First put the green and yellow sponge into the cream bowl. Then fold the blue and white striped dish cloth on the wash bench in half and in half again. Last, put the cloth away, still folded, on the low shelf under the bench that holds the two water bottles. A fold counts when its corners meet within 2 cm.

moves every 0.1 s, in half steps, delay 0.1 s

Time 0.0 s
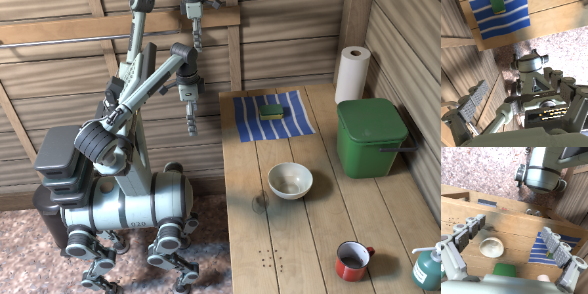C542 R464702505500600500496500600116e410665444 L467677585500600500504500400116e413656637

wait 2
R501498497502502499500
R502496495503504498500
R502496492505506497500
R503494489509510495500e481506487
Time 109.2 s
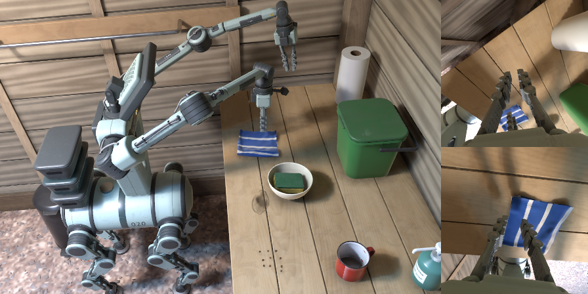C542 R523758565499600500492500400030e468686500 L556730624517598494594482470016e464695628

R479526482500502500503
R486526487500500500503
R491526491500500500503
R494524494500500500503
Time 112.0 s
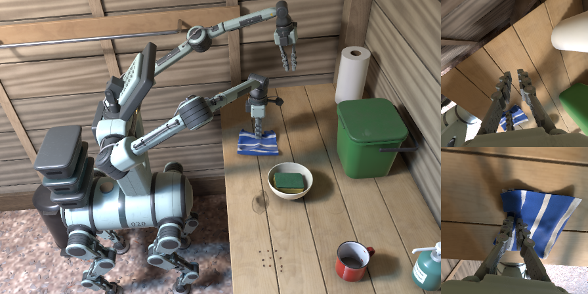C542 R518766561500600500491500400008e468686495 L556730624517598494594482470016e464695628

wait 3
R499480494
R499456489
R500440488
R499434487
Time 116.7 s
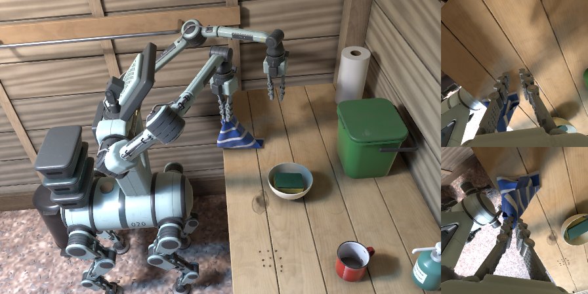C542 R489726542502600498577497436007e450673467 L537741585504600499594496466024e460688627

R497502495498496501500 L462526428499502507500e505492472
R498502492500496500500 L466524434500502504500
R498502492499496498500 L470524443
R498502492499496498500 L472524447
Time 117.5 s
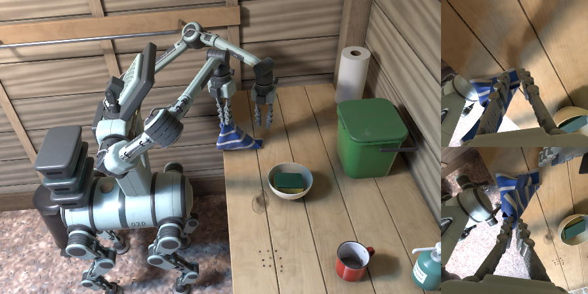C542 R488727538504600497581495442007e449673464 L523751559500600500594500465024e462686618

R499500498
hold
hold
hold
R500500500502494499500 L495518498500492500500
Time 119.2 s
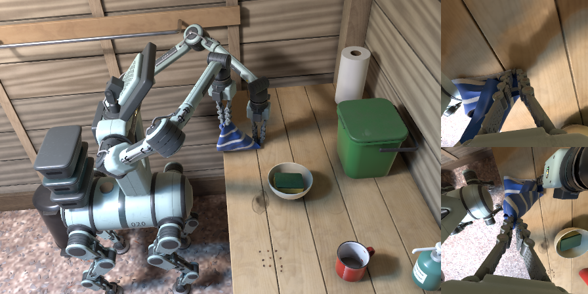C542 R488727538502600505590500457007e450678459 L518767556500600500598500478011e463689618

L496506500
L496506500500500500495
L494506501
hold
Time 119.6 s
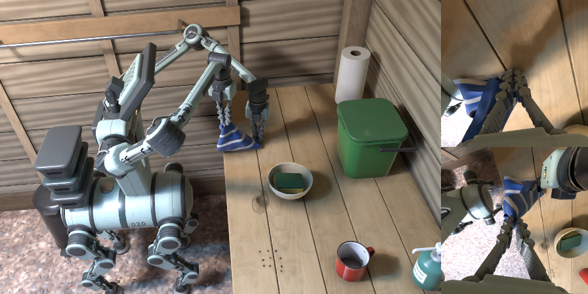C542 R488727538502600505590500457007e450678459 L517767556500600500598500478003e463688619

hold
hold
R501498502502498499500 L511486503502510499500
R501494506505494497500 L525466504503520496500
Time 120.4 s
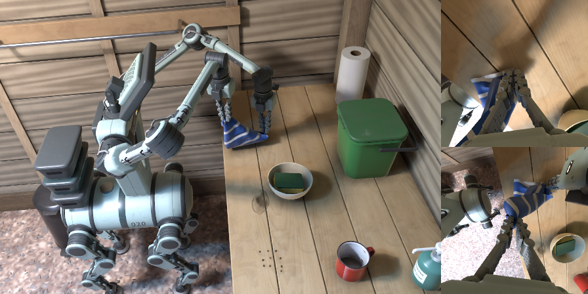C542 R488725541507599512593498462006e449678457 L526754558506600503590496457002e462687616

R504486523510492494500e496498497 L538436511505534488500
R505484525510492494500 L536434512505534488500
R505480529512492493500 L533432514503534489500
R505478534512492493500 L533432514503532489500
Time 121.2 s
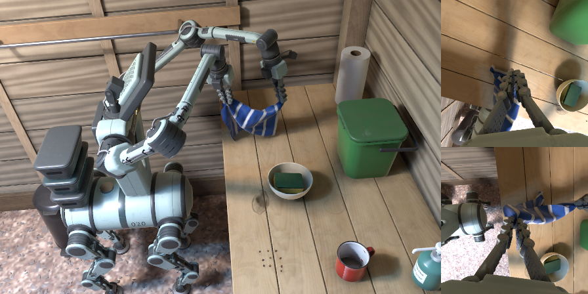C542 R490716554514594531597494474006e451678459 L541723564524597500555486418002e460682614

R505480534513490495500 L526424513498532488500
R503480535513490495500 L524424514498532488500
R504480537513492495500e503498510 L524424514498534488500
R505480534511492496500 L523428512499532489500
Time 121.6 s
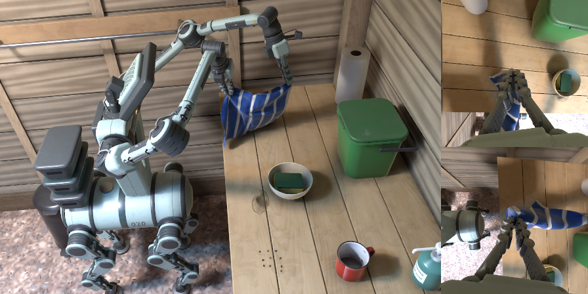C542 R492711563515590542598493481006e453679461 L547704567532594489528480406002e459681611

R504484528509492495500 L518442511500524491500
R504488519507496496500 L513462507501516493500
R501494511505498497500 L506480503500508496500
hold
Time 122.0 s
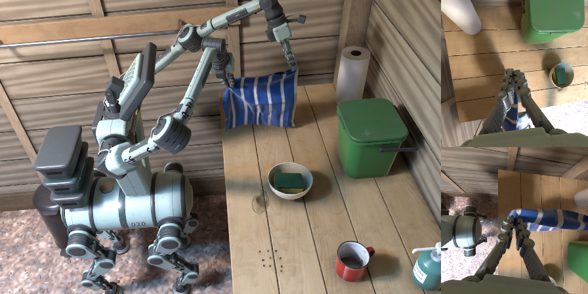C542 R492708568515587547598491485006e454679463 L550695569534593484514479403002e459681604

R500500500
hold
hold
hold
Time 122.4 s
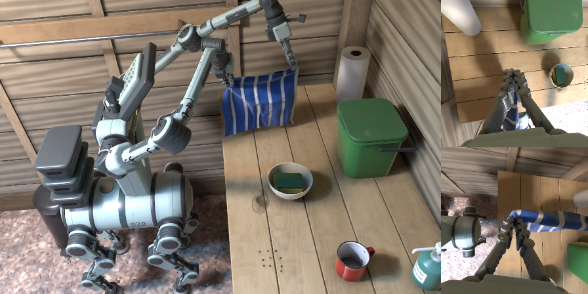C542 R492708568516587547598491485006e454679463 L550695569535592484514478403002e459681603

hold
hold
hold
hold
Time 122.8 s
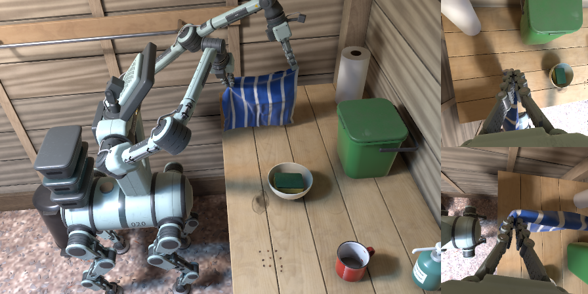C542 R492708568515587547598491485006e454679463 L550695569535592484514478403002e459681603

hold
hold
hold
hold
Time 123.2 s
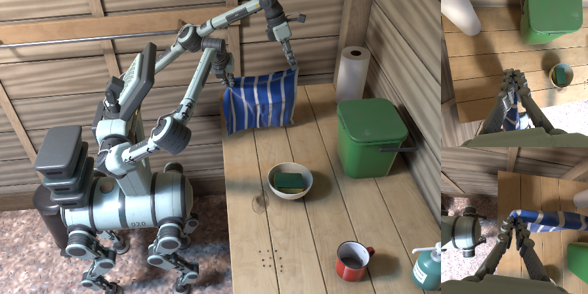C542 R492708568515587547598491485006e454679462 L550695569535592484514478403002e459681603

hold
hold
hold
hold
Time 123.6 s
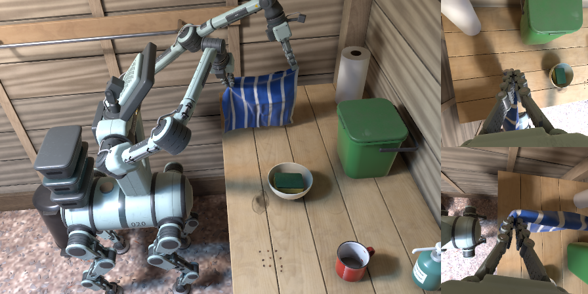C542 R492708568515587547598491485006e454679462 L550695569535592484514478403002e459681603

hold
hold
hold
hold
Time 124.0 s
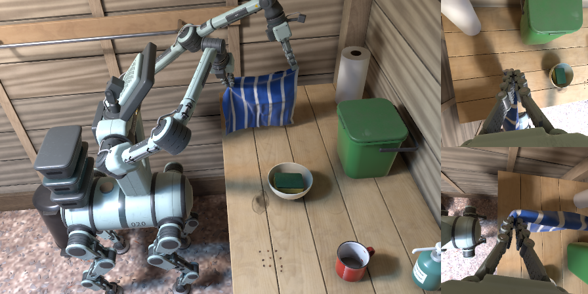C542 R492708568515587547598491485006e454679462 L550695569535592484514478403002e459681603

hold
hold
hold
hold
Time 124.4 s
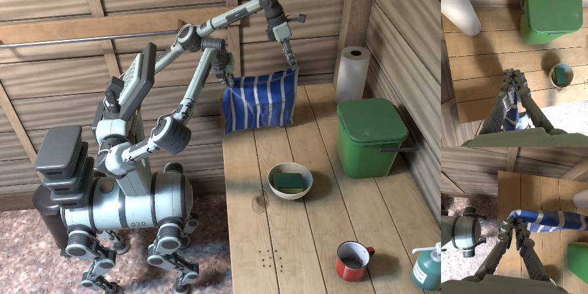C542 R492708568515587547598491485006e454679463 L550695569535592484514478403002e459681603

hold
hold
hold
hold
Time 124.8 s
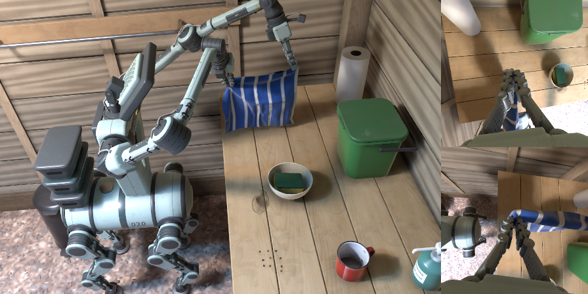C542 R492708568515587547598491485006e454679463 L550695569535592484514478403002e459681603

hold
hold
hold
R500500525 L500500525
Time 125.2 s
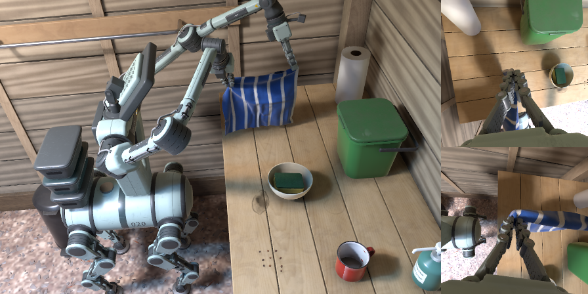C542 R492708568515587547598491485006e454679463 L550695569535592484514478403002e459681603

R499500551 L499498551
R496500571498500501500 L497498573
R496498575 L496500575
R497498577 L497500577e491494549
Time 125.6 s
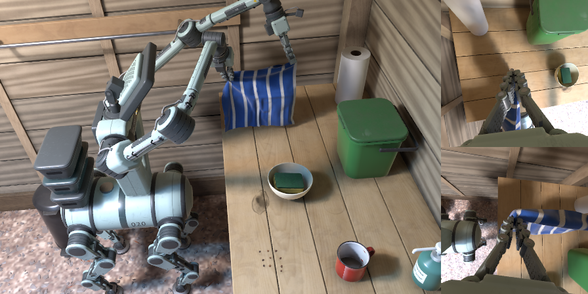C542 R492708580515587547598491485006e456677471 L549694581535592484514478403002e458680612

R498504570 L500502569501502502500
R500516525502498499500 L502514524
R505528476e501510469 L505530472
R507532443503498501500e498514444 L507534439503500501500
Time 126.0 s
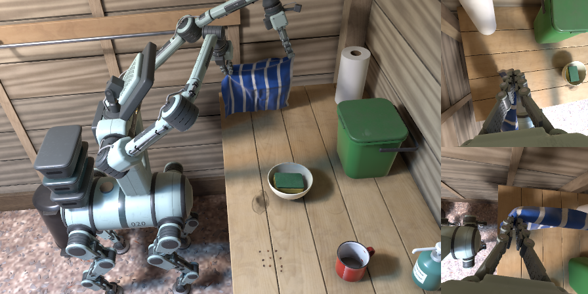C542 R492711588515587547599491486006e458677480 L550698589534593484513478403002e457681621

R505534435 L507534432503502501500
R508538436498498501500 L506538433501502502500
R507540439498498501500 L506542433501502502500
R504542442 L508544436
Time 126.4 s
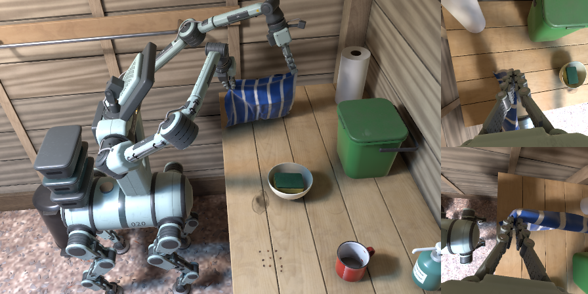C542 R493720574514587547599491487006e458682466 L551706574533593485512481403002e460683615

R504544442499498503500 L508546436500502500500
R505544444499496503500 L507546439
R505544444 L505546440501502502500
R505544444e485526453 L505546440503502501500
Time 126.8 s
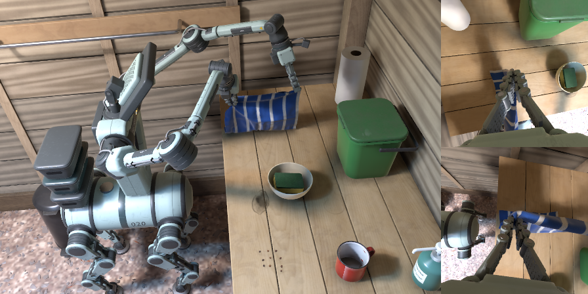C542 R494728563512587548599492489006e457688456 L553715561532594486512481403002e462686611

R506542446498498501500e484524456 L506544442
R506540449e486528459 L505542444
R505538451498498501500e486528462 L505538447500502500500
R503536452 L504538450501502502500
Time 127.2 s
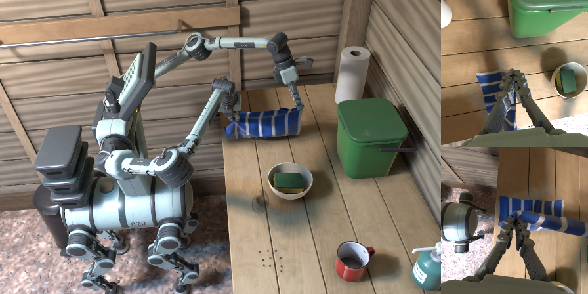C542 R495738551511587548599493490006e454694446 L554725548532594487511482402002e465690602

R503536452498498501500 L504536450
R504536454 L504536450502502499500
R504536454500498500500 L505536451502502499500
R504532459500498500500 L505534456
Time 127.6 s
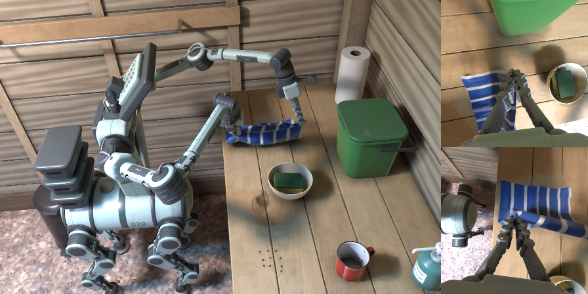C542 R496746540511587548599493491006e450701438 L554734537531594487510484402002e467695593

R504526466499498503500 L505528463
R501516481 L500514479
L499504494
L500498500500502500500
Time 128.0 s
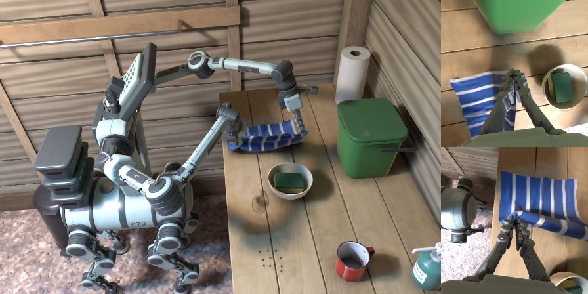C542 R497751534509587548600494492006e447706433 L555739530531594487510484402002e468699586

hold
R500500500 L500500500501500502500
hold
hold
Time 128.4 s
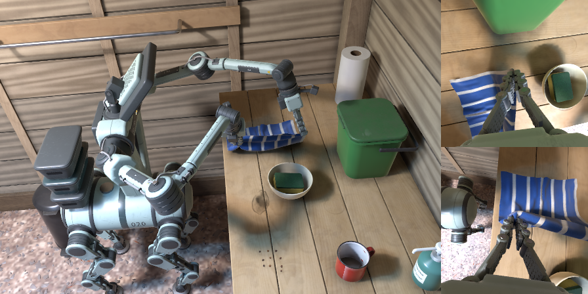C542 R497751534509587548600494492006e447706433 L555738531530595488509484402002e468700584

hold
hold
hold
hold
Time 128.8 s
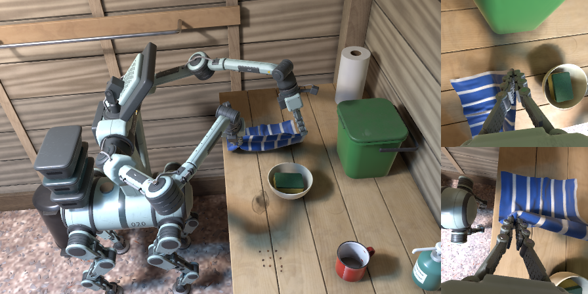C542 R497751534509587548600494492006e447706433 L555738531530595488509484402002e468700584

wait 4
R498492517 L499494523497502502500
R498484538498498501500e520478528 L498486549492502507500
R496480550e526472538 L498482570489502509500
R496480550497498502500e525470541 L494484572487504510500
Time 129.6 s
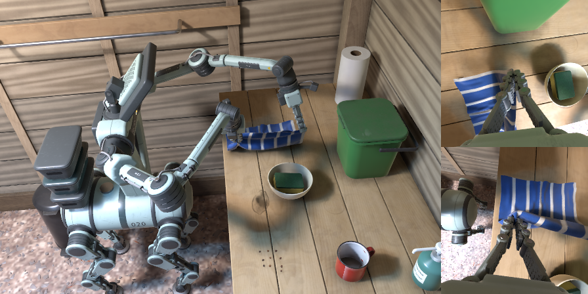C542 R497749538509588547600494493006e450704436 L555737536528595485509482402002e468698590

R497482552 L494488572489504509500
R495486556499496503500 L495494574491504509500e498494561
R495490556 L497500573491504509500
R495494553498498501500 L496506571491502508500
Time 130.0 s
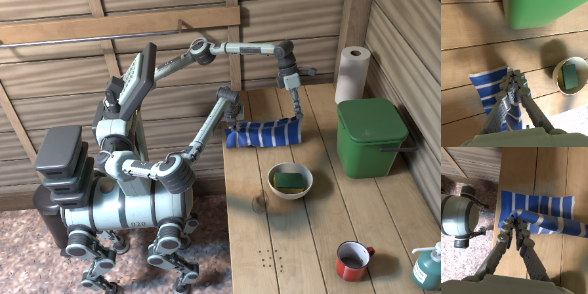C542 R496745550506589546600496495006e456698446 L554734552522595476508474404002e469696607

R496500550498498501500 L494514572489502509500
R496506550498498501500 L496522571489504509500
R495514549498498501500 L498532565491504508500
R496520546 L498536561491504508500
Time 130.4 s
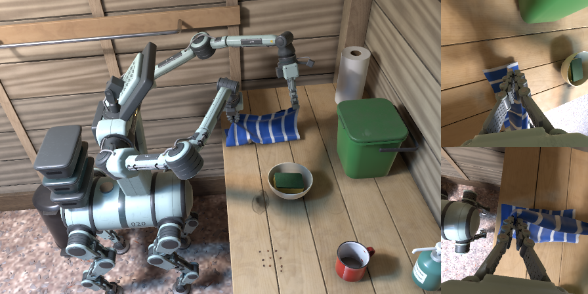C542 R494745564504590544600497497006e463694458 L553738570514593467507466406002e468701624

R496520539500498500500e514496533 L497536552492504507500
R496518530e511496528 L497534540494502506500
R498510517500498500500e506498515 L498520522497502504500
hold
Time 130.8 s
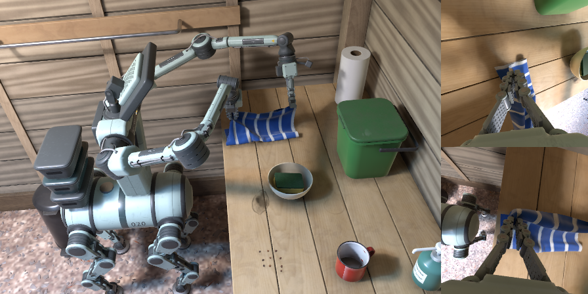C542 R494749571503590543600497499006e465694464 L553746581509592461507461408002e468706631

hold
hold
hold
L500500500
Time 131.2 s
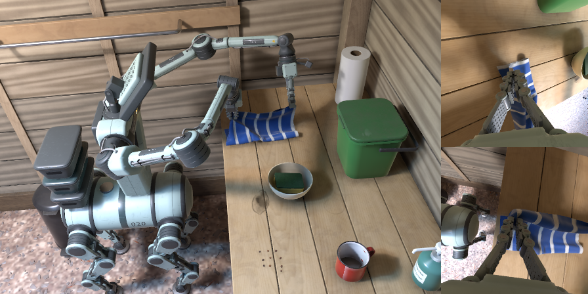C542 R494749572503590543600497499006e465694464 L552746581509592462507461408002e468706631

R498500501
R498500517503500501500
R496502539504500500500
R496512541504500500500
R496526530
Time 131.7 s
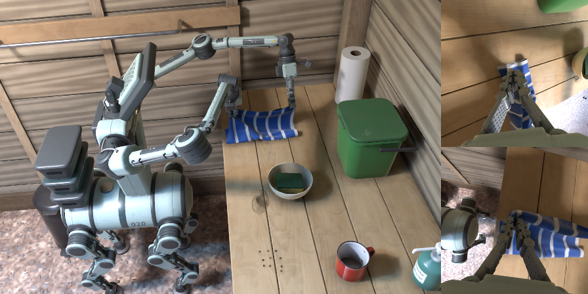C542 R493751578503589546600497499006e467694468 L552746581509592462506461408002e468706631

R498534508500498500500
R500536491493498499500
R502534476485498502500
R503530469480498502500
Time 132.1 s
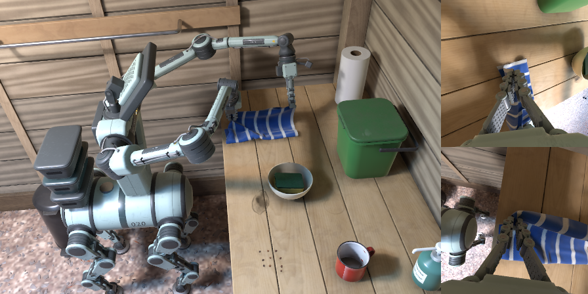C542 R493757578502591542600497500006e469696470 L552746581509592462506461408002e468706631

R504524470476498502500
R502518476471498502500
R502516478468498500500
R503518477466496501500e500476553
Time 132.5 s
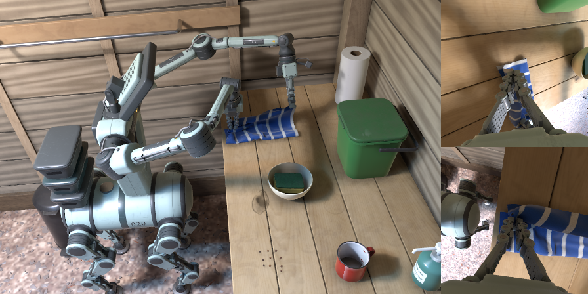C542 R494762572500597524600499502006e469694475 L552746581509592462506461408002e468706631

R503516480470496501500
R501510486479498500500
R500504491488500500500
R500502496
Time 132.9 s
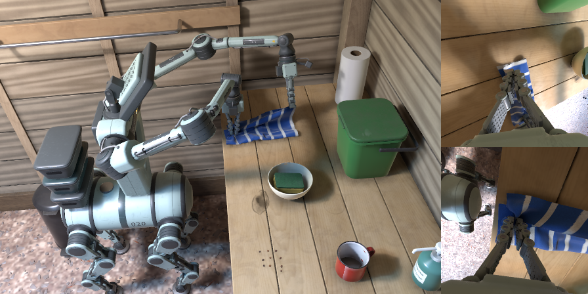C542 R494765568500600505600500504006e469691484 L552746581509592462506461408002e468706631

hold
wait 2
R496500500498500501510
R491500500498500501521
R487500501
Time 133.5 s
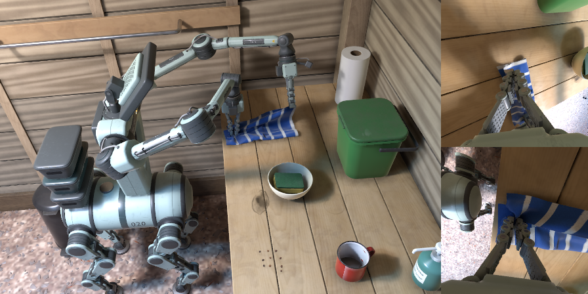C542 R494765567500600503600500504006e469690485 L552746581509592462506461408002e468706631

R486500499500500500530
R488500500
R491500500
hold
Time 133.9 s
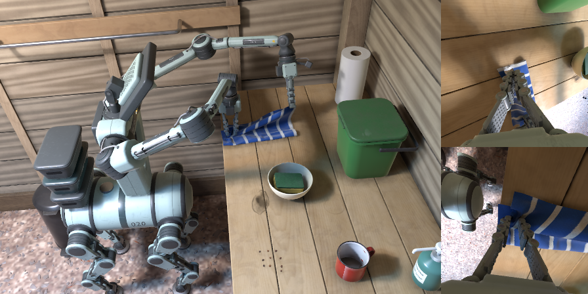C542 R491765567500600503600500504031e469689485 L552746581509592462506461408002e468706631

R497500499500498500500
R500492500500492500500
R500482500498486501500
R501474502497482499500
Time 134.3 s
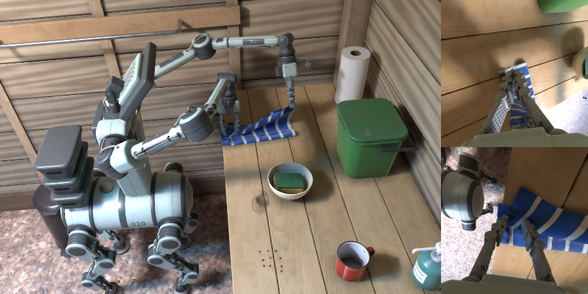C542 R490764567499600503600500509036e469689485 L552746581509592462506461408002e468706631

R499470503497478499500
R500474500496480500500
R501482502497484499486
R500490504499486498500
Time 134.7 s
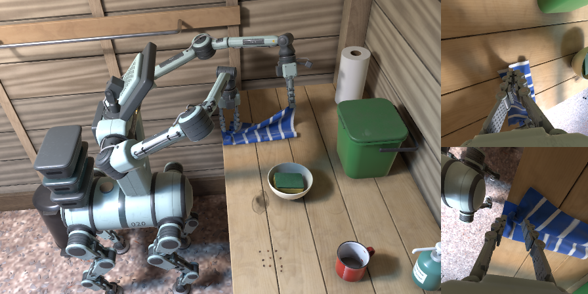C542 R490759567499600500598500522036e468688486 L552746581509592462506461408002e468706631

R500496504500486500500
R501500506500480500500
R499500507500472500500
R499498510500468500500
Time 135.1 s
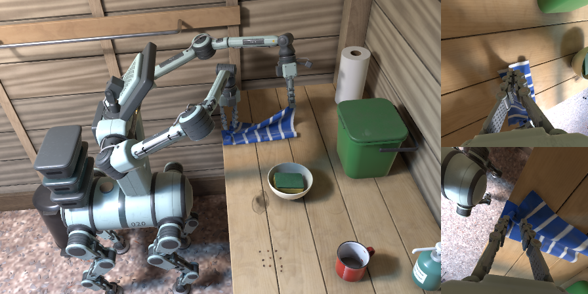C542 R490757569500600500594500534023e469689487 L552746581509592462506461408002e468706631

R500500509500466500500e503506510
R500500509500466500500e503504510
R499498510500468500500
R499498510500468500500
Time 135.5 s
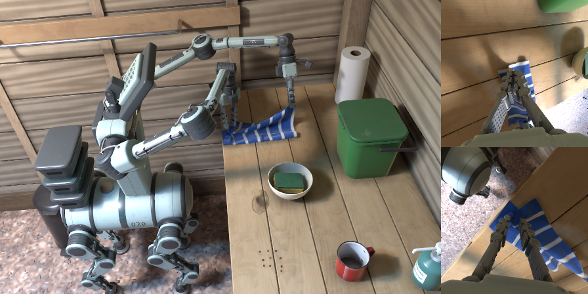C542 R490757571500600500580500560022e470691489 L552746581509592462506461408002e468706631

R500500509500466500500
R500500509500466500500
R499500510500468500500
R499500510500468500500
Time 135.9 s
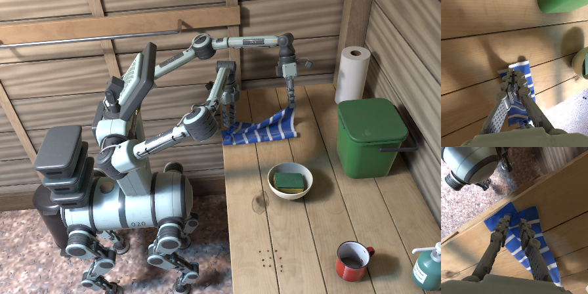C542 R490757573500600500562500579022e472693491 L552746581509592462506461408002e468706631

R500498509500468500500
R500498509500468500500
R499500510500466500500
R500500512500466500500
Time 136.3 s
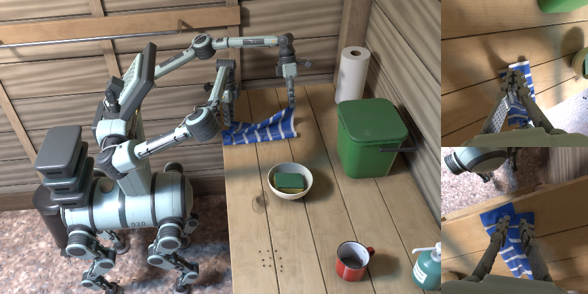C542 R490757575500600500543500590022e472695492 L552746581509592462506461408002e468706631

R501498511500468500500e501504506
R500500509501468502500e501502511
R500500509500468500500
R500500509500470500500
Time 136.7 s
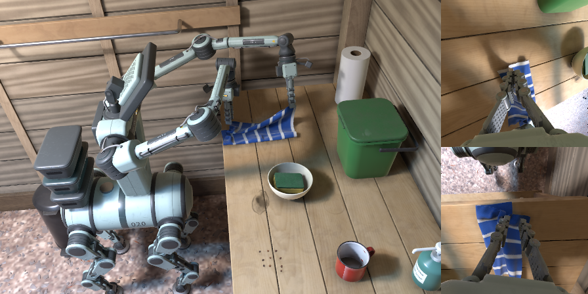C542 R490756577499600500518500598022e473696494 L552746581509592462507461408002e468706631

R499498507500472500500
R498498505500480500500
R499500503500490500500
R501500502500496500500
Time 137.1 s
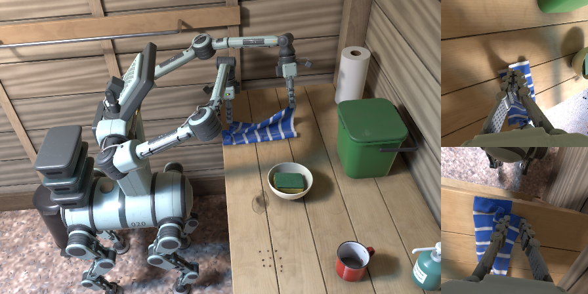C542 R490756579500600500498500600022e474698496 L552746581509592462506461408002e468706631

hold
R500500500
hold
R501502502500500500504
R509508516500508500500
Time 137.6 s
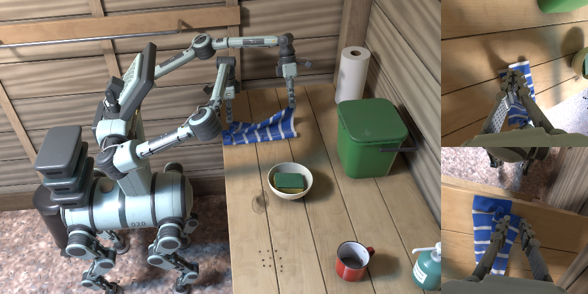C542 R490756579500600500496500600022e474698496 L552746581509592462506461408002e468706631

R517516527500518500500
R520522535500522500500
R519524533502520499500
R513526523502514499500
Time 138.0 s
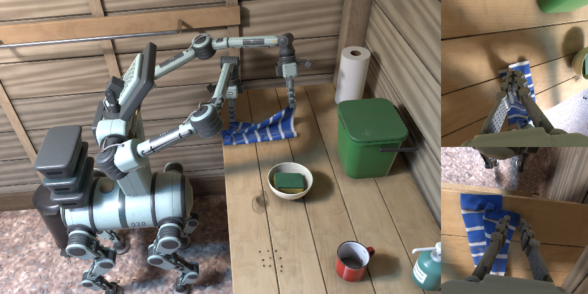C542 R494761586499600500510500599022e475700503 L552746581509592462506461408002e468706631

R508528509
R502528503
R500526500500500500493
R500514496
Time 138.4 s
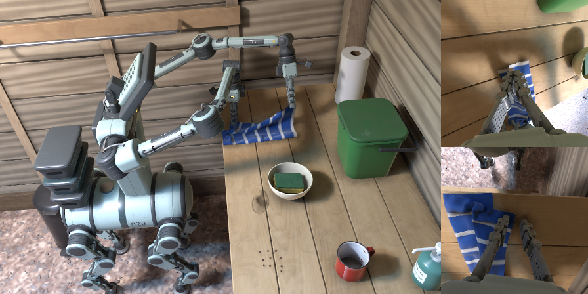C542 R495766587499600500513500599026e475703505 L552746581509592462506461408002e468706631

R499506494500500500487
R499506494
R499506494500500500487
R501506493
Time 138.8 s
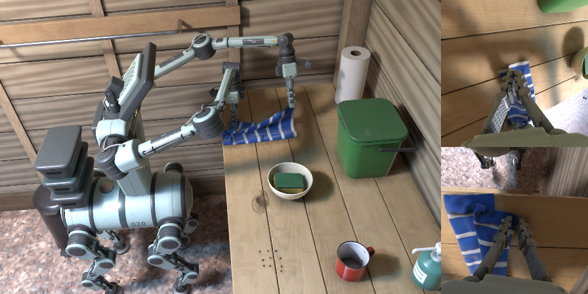C542 R495767586499600500513500599012e476703504 L552746581509592462506461408002e468706631

R501506493500500500495
R501506493
R501504493
R499504494
